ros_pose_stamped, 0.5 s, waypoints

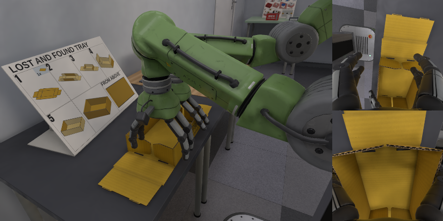R 411 -59 787, 1 0 -100, -100 2 -1, 126, tips 19 -101 127, 18 101 129, -18 103 128, -18 -104 127. L 358 134 845, -1 0 -100, 99 10 -1, 117, tips 18 67 147, 18 -66 147, -18 -66 147, -18 66 147. Base. Camera 146 481 1169, 43 -76 -49, -88 -46 -5
right_pose: {position: {x: 0.4112, y: -0.0593, z: 0.7867}, orientation: {x: -0.701, y: 0.713, z: -0.003, w: 0.007}}
right_gripper: {position: 0.1261}
right_thumb: {thumb_x: 0.0186, thumb_y: -0.1013, thumb_z: 0.1273}
right_index: {index_x: 0.0184, index_y: 0.1015, index_z: 0.1291}
right_middle: {middle_x: -0.0184, middle_y: 0.1032, middle_z: 0.1278}
right_ring: {ring_x: -0.0184, ring_y: -0.1036, ring_z: 0.1275}
left_pose: {position: {x: 0.3575, y: 0.1343, z: 0.8449}, orientation: {x: -0.670, y: -0.742, z: 0.003, w: 0.001}}
left_gripper: {position: 0.1169}
left_thumb: {thumb_x: 0.0185, thumb_y: 0.0667, thumb_z: 0.1468}
left_index: {index_x: 0.0184, index_y: -0.0662, index_z: 0.1473}
left_middle: {middle_x: -0.0184, middle_y: -0.0663, middle_z: 0.1471}
left_ring: {ring_x: -0.0184, ring_y: 0.0661, ring_z: 0.1472}
base: {forward: 0.0000, left: 0.0000, turn_left: 0.000}

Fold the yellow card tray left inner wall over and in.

right_pose: {position: {x: 0.4122, y: -0.0595, z: 0.7901}, orientation: {x: -0.704, y: 0.710, z: -0.002, w: 0.001}}
right_thumb: {thumb_x: 0.0186, thumb_y: -0.1011, thumb_z: 0.1273}
right_index: {index_x: 0.0184, index_y: 0.1023, index_z: 0.1282}
right_middle: {middle_x: -0.0184, middle_y: 0.1002, middle_z: 0.1298}
right_ring: {ring_x: -0.0184, ring_y: -0.0974, ring_z: 0.1330}
left_pose: {position: {x: 0.3826, y: 0.1746, z: 0.8461}, orientation: {x: -0.441, y: -0.897, z: 0.017, w: 0.007}}
left_gripper: {position: 0.0861}
left_thumb: {thumb_x: 0.0185, thumb_y: 0.0531, thumb_z: 0.1468}
left_index: {index_x: 0.0184, index_y: -0.0470, index_z: 0.1471}
left_middle: {middle_x: -0.0184, middle_y: -0.0452, middle_z: 0.1469}
left_ring: {ring_x: -0.0184, ring_y: 0.0452, ring_z: 0.1470}
base: {forward: -0.0001, left: 0.0000, turn_left: 0.000}
